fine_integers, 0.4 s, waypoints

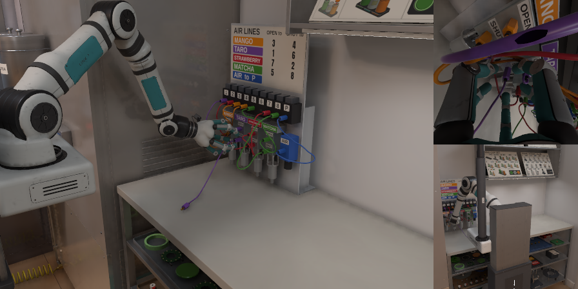R 759 151 150, 91 -24 -34, -17 -96 24, 55, tips 0 -34 146, 31 -11 146, 22 29 147, -21 29 147, -35 -12 146. Base. Camera -90 -938 594, 55 77 -32, 81 -59 0
75903,15112,14966,23499,-28,16021,5491,0,-3383,14633,3091,-1106,14558,2168,2937,14685,-2099,2927,14699,-3511,-1150,14640,0,0,0

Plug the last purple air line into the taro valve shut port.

71838,15770,15814,23494,-36,16024,5706,0,-3620,14688,3525,-1128,14657,2185,2941,14680,-2157,2987,14711,-3520,-1165,14634,-1,-1,0
